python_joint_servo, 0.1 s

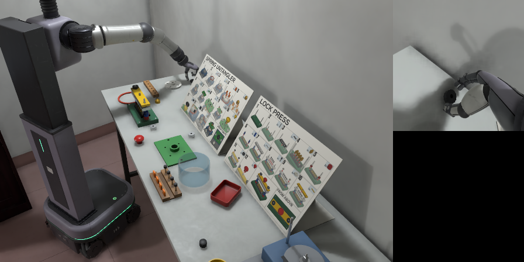R joints 89 22 35 49 82 40 -87, 650 -288 26, 0 0 -100, 71 -71 0, 42, tips 13 12 104, 20 66 105, 6 67 105, -8 34 55. Torso joints 811. Base. Camera -770 -1373 887, 66 50 -57, 59 -81 -2
arm.servo_j([1.546, 0.392, 0.609, 0.850, 1.427, 0.699, -1.513])
arm.gripper.move(0.042)
arm.move_thumb(0.013, 0.012, 0.104)
arm.move_index(0.020, 0.066, 0.105)
arm.move_middle(0.006, 0.067, 0.105)
arm.move_ring(-0.008, 0.034, 0.055)
torso.move(0.811)
base.move(0.000, 0.000, 0.000)

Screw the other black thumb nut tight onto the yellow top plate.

arm.servo_j([1.505, 0.378, 0.619, 0.799, 1.440, 0.685, -1.532])
